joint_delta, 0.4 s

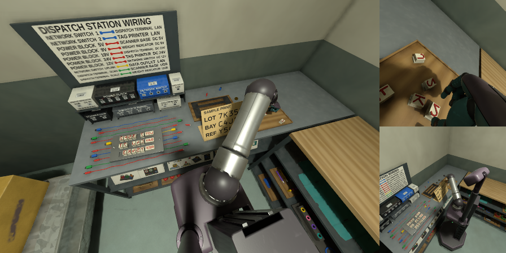R joints 48 66 -16 59 -18 27 53, 423 -616 57, 0 0 -100, 0 -100 0, 25, tips 15 19 124, 15 74 125, 6 43 74, -10 40 66, -22 39 60. Torso joints 758. Base. Camera 10 128 772, 54 -18 -83, -32 -95 0

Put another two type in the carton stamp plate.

R498498498505500497502500t500500500i500500500m499501500l500500499 B500500500
